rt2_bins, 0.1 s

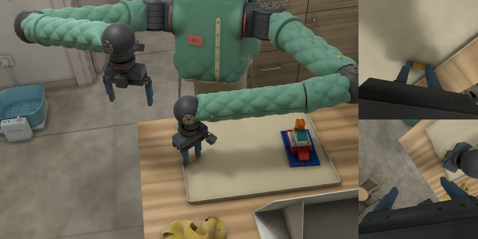R 728 -105 263, 0 0 -100, 0 100 0, 110. L 712 65 20, 0 0 -100, 79 -61 0, 38. Camera 1605 334 1067, -69 -23 -68, -25 97 -8

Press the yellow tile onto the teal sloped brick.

0 128 128 128 128 128 128 0 128 128 128 128 128 128 167
